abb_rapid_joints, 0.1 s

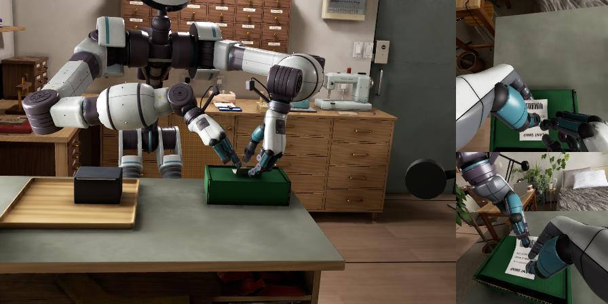R joints 91 29 -72 106 33 -62 101, 776 128 964, 11 62 -78, 99 -16 1, 0, tips 19 44 154, 24 72 155, 9 54 93. L joints 113 36 -85 74 92 -81 55, 839 154 972, -51 -34 -79, -80 -15 58, 13, tips 21 -35 154, 23 -82 155, 9 -54 92. Torso joints 434. Base. Camera 2190 -319 1361, -93 28 -24, 27 96 6
T_ROB_R: MoveAbsJ [91.2,28.7,-71.6,106.3,32.9,-62.2,100.5], vmax, fine, tool0;
T_ROB_R: g_MoveTo 0.0;
T_ROB_R: Set_thumb [19.3,44.0,153.8];
T_ROB_R: Set_index [24.0,72.0,155.4];
T_ROB_R: Set_middle [8.7,54.0,92.8];
T_ROB_L: MoveAbsJ [112.9,36.5,-85.1,73.5,91.5,-81.3,55.5], vmax, fine, tool0;
T_ROB_L: g_MoveTo 12.8;
T_ROB_L: Set_thumb [21.0,-35.0,153.5];
T_ROB_L: Set_index [22.7,-82.1,155.4];
T_ROB_L: Set_middle [8.7,-54.1,92.5];
Set_torso [434.2];
Set_base [0.0,0.0,0.0];

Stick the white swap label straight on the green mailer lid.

T_ROB_R: MoveAbsJ [87.8,31.6,-69.3,106.9,31.9,-54.8,102.3], vmax, fine, tool0;
T_ROB_R: g_MoveTo 0.3;
T_ROB_R: Set_thumb [21.1,44.7,153.8];
T_ROB_R: Set_index [24.0,71.0,155.3];
T_ROB_R: Set_middle [8.7,54.0,92.9];
T_ROB_L: MoveAbsJ [112.7,36.8,-85.2,74.1,91.5,-81.1,55.7], vmax, fine, tool0;
T_ROB_L: g_MoveTo 12.6;
T_ROB_L: Set_thumb [21.2,-34.4,153.8];
T_ROB_L: Set_index [22.1,-81.3,154.8];
T_ROB_L: Set_middle [8.7,-54.0,92.5];
